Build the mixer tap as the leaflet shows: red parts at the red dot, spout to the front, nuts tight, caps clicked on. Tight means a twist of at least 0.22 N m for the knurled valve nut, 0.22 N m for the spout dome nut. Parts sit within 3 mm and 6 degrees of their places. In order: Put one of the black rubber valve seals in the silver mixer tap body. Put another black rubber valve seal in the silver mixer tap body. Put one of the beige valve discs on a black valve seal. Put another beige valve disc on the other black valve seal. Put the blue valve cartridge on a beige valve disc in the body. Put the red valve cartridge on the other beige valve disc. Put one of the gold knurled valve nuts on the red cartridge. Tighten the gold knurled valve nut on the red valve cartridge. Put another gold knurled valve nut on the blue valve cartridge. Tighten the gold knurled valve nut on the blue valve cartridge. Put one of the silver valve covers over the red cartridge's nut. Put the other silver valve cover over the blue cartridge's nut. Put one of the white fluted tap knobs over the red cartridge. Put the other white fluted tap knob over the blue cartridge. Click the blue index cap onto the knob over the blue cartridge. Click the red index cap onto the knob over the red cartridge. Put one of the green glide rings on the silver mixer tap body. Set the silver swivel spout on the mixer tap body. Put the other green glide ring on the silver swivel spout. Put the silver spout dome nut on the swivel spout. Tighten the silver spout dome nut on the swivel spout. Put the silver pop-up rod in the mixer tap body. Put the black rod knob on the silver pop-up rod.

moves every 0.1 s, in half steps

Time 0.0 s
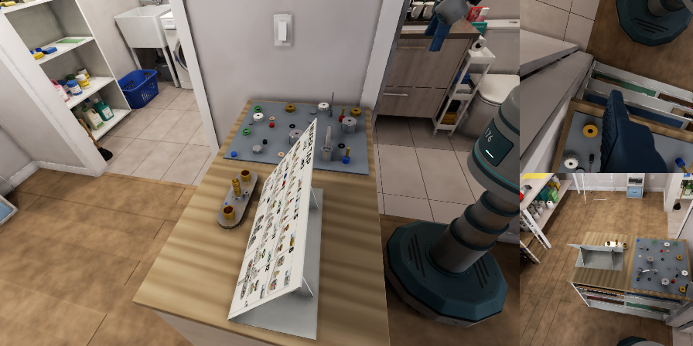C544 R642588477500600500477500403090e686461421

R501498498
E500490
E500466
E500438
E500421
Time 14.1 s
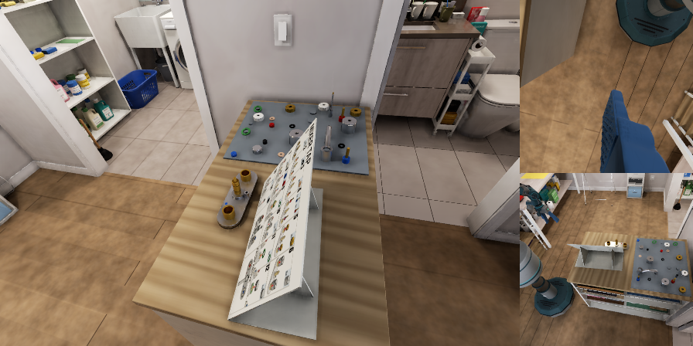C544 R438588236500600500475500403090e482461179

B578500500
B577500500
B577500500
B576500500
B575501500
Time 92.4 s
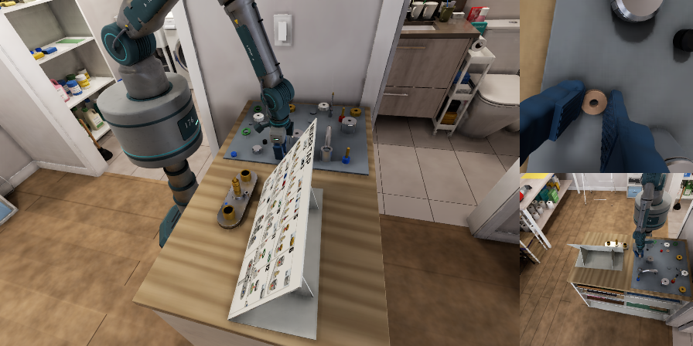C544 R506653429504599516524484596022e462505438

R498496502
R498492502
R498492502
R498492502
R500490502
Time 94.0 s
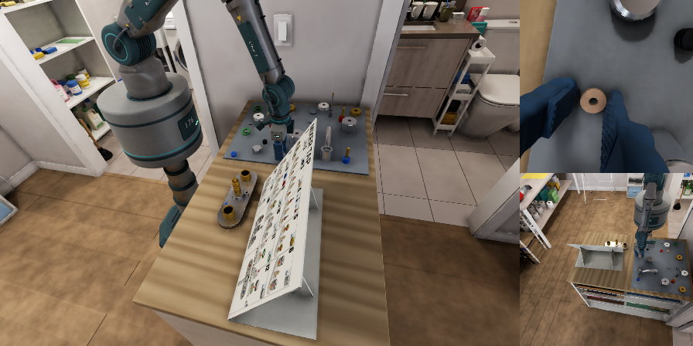C544 R506652429503599510524490597029e462504441

R492498483498500500500
R492498479
R493496477502500500500
R493496477504500499500
R493498477506500499500
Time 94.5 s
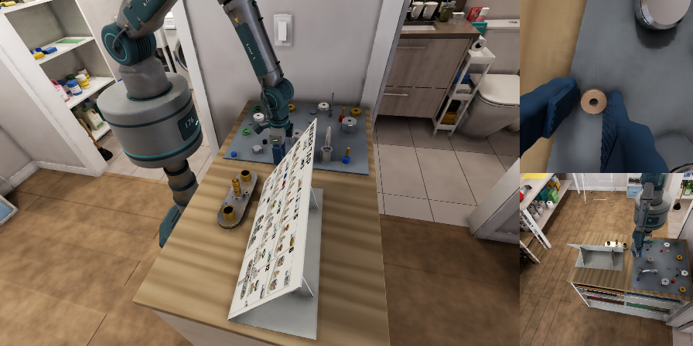C544 R505652424503600509524490597029e461505437

R492498481510500498500
R493498485514500497500
R496498489515500495500
R497498492513500496500
R497498494512500498500
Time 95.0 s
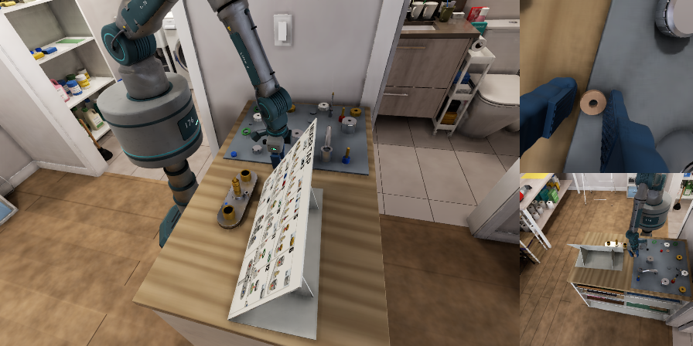C544 R504652419505598520523479595029e459507430

hold
hold
R496498503500500498500
hold
hold
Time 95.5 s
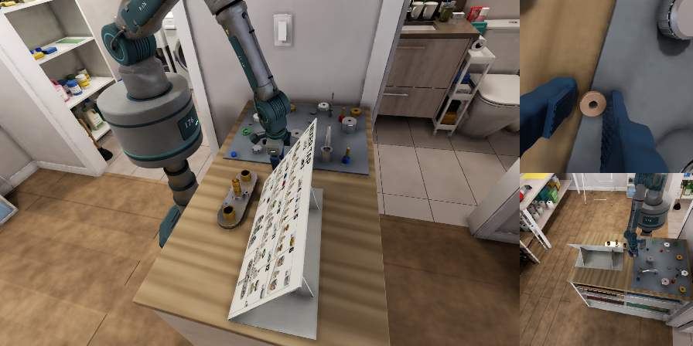C544 R503653418506597524523475594029e458508428

R500496502
hold
hold
R498500502
hold
hold
R498498502
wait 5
R498498502500500500491
hold
hold
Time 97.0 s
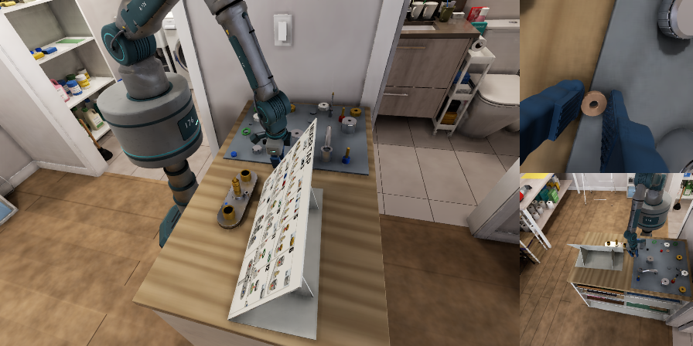C544 R504653418506597524523475594022e458508428

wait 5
R498494502
R498488502
R500478502
R500470502
R498460500
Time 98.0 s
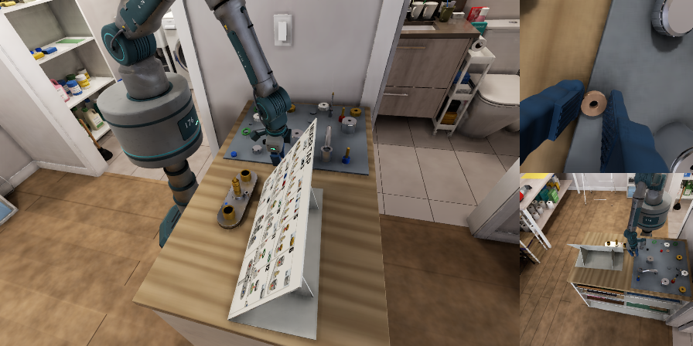C544 R504650418506597524523475594022e457505429

R494454499
R485454492500504500500
R474460486500506500500
R462472480500508500500
R455486475500508502500
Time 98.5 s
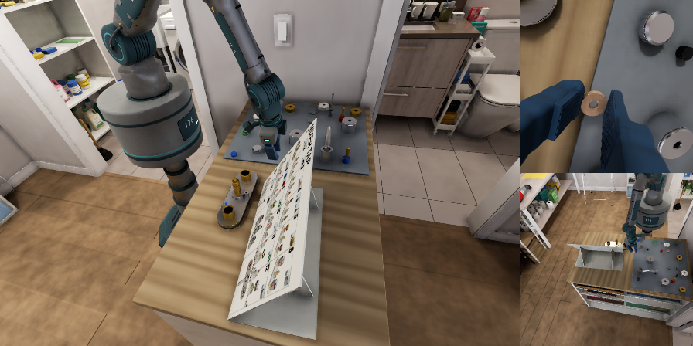C544 R500640416507597524526475593022e450497429

R454494472500508502500
R456498472500508500500
R455498473500510500500
R452498472498510500500
R453498470498508500500
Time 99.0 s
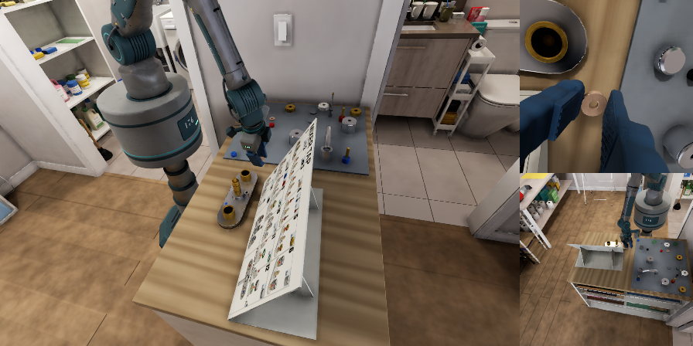C544 R487639407509597523535475590022e443494424

R455498473501508502500
R457500473501508502500
R460500477498508501500
R467502481498506501500
R474504486498504501500
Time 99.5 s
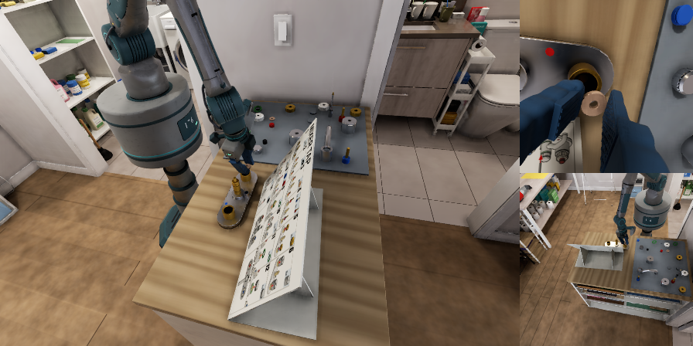C544 R477639400511597522541475588022e438493419

R485508493500504500500
R494506500
R499502503
hold
R499498503
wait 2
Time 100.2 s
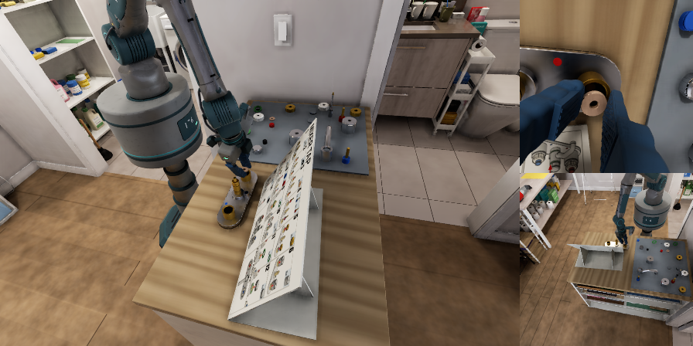C544 R475641399511597522542475587022e437494417

R498502505
R498504507
R498506507
R498506505
hold
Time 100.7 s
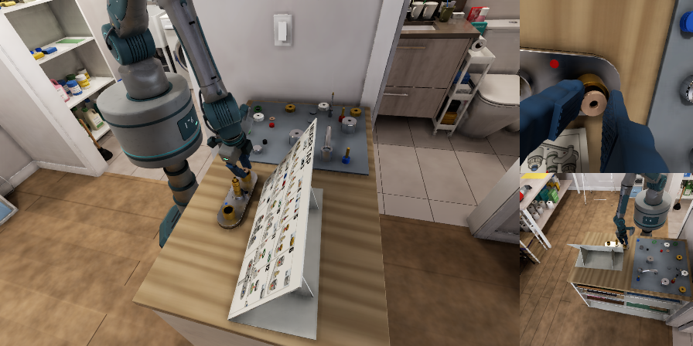C544 R475643400511597522542475587022e438495417

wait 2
R499498503
hold
R499500503
R499500503
hold
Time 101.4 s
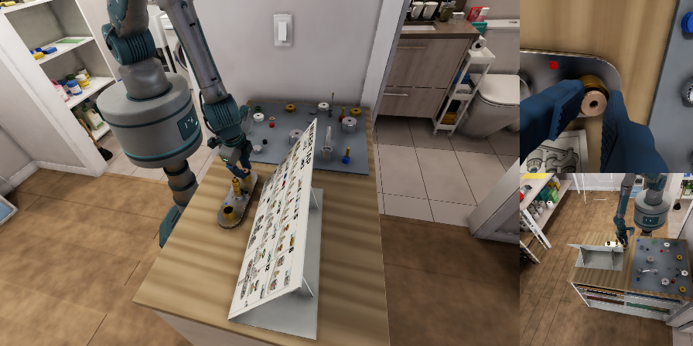C544 R475643400511597522542475587022e438496417

R499498503
R499500503
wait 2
R499498503
R499500503
hold
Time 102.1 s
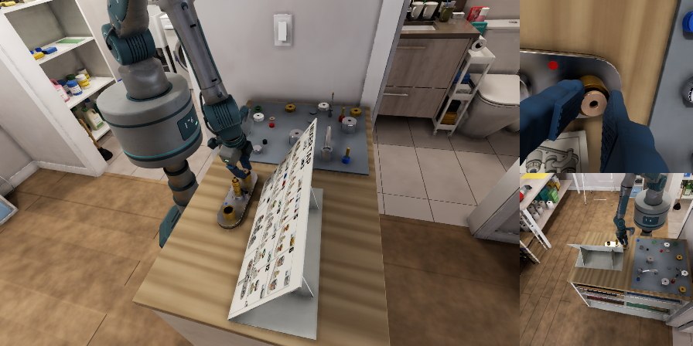C544 R475644400511597522542475587022e438496416

hold
R496498501
R497500503
R499500503
R499498503
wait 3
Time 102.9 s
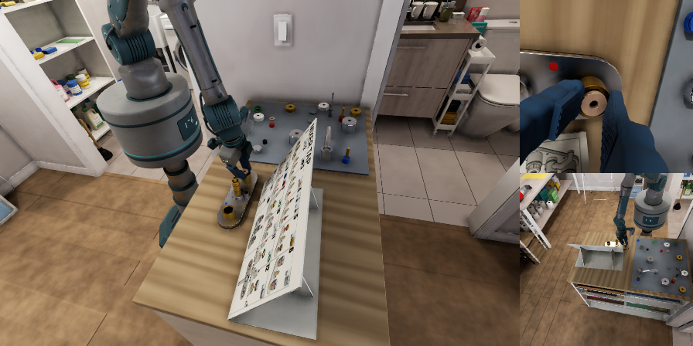C544 R475644400511597522542475587022e438496416

hold
hold
R501498502
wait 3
R499498503500500500506
hold
hold
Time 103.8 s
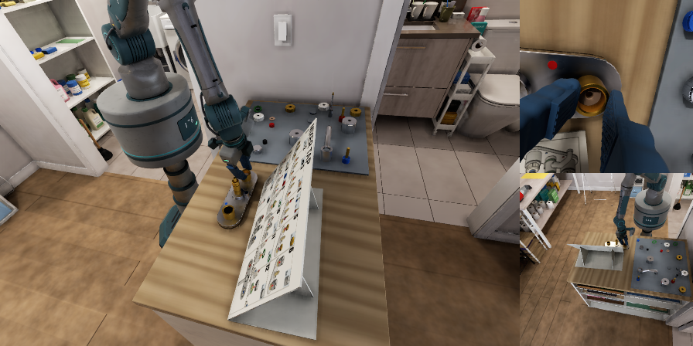C544 R475644400511597522542476587028e439496416

hold
hold
R499496503
hold
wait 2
R499494503
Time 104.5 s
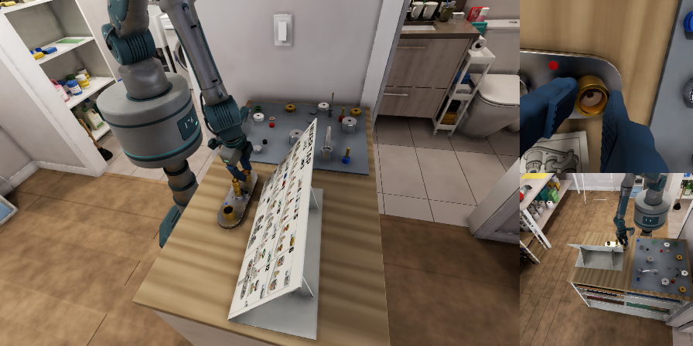C544 R475644400511597522542475587028e439496416

R499490503
R499484503
R497478503
R499472509
R501470515
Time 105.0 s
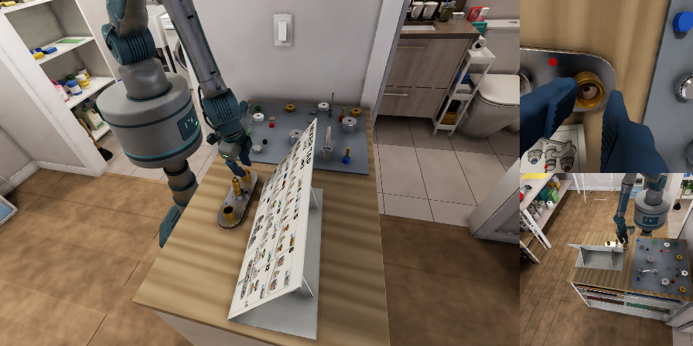C544 R475639401511597522542475587028e437493418

R507474530
R510482543
R511490558500492500500
R511494564497486499500
R513496568497476499500
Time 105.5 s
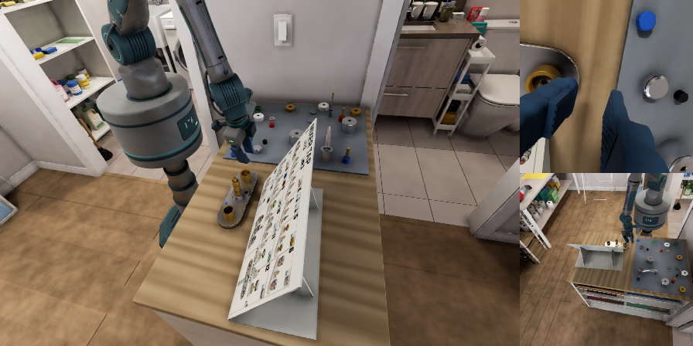C544 R478636413510597521536477590028e439489426

R512498570496470499500
R513498571496466499500
R515498571498466498500
R514498569498466498500
R514498569496466498500
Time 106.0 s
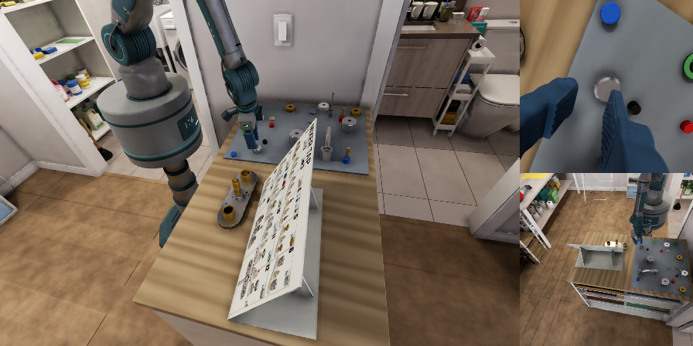C544 R482637431504598520507480598028e445487437

R514498570496466498500
R514500569496466500500
R514500568496466500500
R513500569496466499500
R514500569496466499500
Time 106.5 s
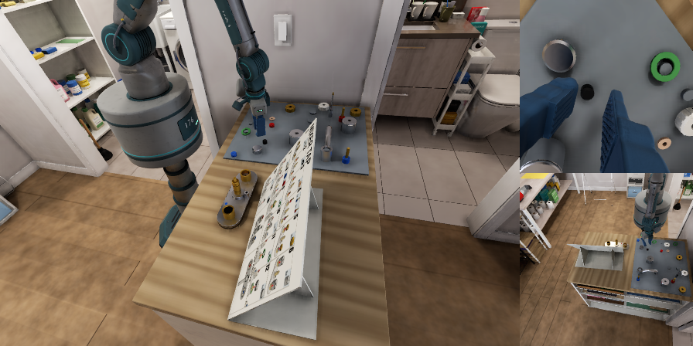C544 R486637449498599516476484596028e450486450

R512498568498466499500
R512498568499466497500
R513498568497466497500
R514500567496466498500
R515500566496466500500
